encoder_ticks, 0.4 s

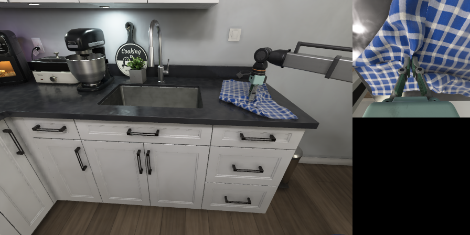R joints -49 93 145 145 1 -91 -41, 546 572 955, 0 4 -100, 100 0 1, 4. Torso joints 656. Base. Camera -341 946 1314, 87 5 -50, 6 -100 1
1494,3103,145,145,2061,1013,1576,4,656,0,0,2048

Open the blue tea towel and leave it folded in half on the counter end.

1480,3092,140,140,2061,1023,1590,40,656,0,0,2048
